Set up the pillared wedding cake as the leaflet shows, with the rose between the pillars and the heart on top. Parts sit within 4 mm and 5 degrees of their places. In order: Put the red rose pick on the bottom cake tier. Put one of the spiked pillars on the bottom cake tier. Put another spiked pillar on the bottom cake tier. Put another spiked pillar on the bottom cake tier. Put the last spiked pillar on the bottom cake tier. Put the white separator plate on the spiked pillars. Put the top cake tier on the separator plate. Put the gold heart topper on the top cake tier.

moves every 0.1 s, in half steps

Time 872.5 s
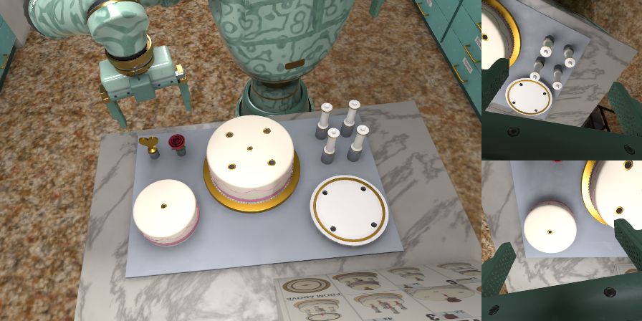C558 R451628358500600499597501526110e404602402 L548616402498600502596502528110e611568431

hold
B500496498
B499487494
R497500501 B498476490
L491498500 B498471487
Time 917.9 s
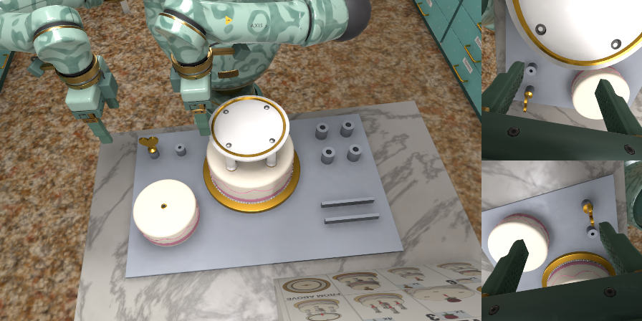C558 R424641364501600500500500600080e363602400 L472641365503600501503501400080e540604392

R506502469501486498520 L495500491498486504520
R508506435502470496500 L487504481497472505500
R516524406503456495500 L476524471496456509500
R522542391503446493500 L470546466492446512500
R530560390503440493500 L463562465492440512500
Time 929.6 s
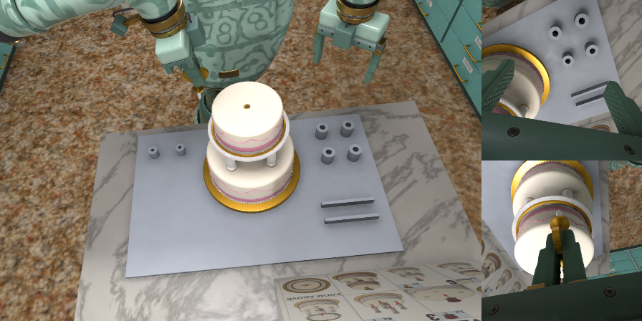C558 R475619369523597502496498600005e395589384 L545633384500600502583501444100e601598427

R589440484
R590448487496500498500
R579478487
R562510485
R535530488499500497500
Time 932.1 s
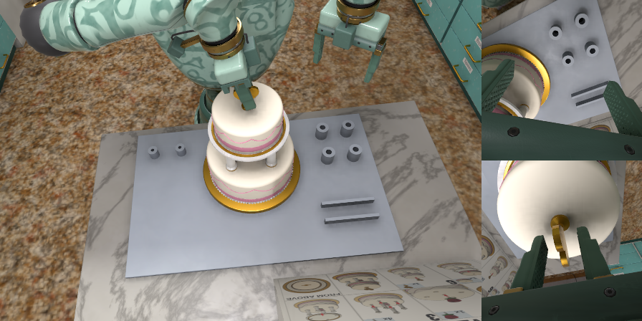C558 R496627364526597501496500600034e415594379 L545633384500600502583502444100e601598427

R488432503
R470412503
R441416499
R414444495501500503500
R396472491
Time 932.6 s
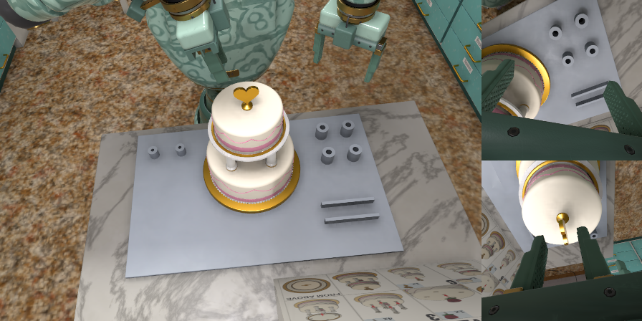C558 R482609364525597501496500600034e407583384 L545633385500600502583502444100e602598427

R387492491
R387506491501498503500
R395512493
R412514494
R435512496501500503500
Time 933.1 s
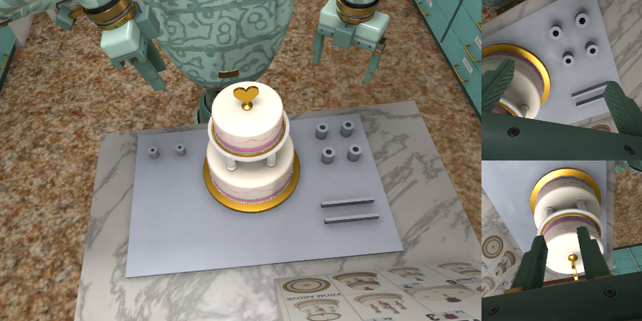C558 R456611362525597501495500600034e385586389 L545633385500600502583502444100e602598427

R461508497
R485504499
hold
hold
hold
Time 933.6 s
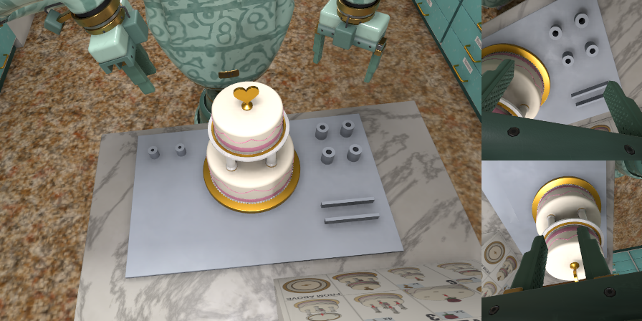C558 R453612361524597502495500600034e382587391 L545633384500600502583502444100e602598427

hold
hold
hold
hold
hold
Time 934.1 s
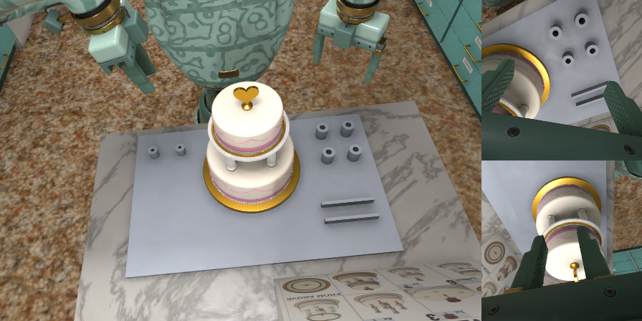C558 R453612361524597502495500600034e382587391 L545633384500600502583502444100e601598427

done
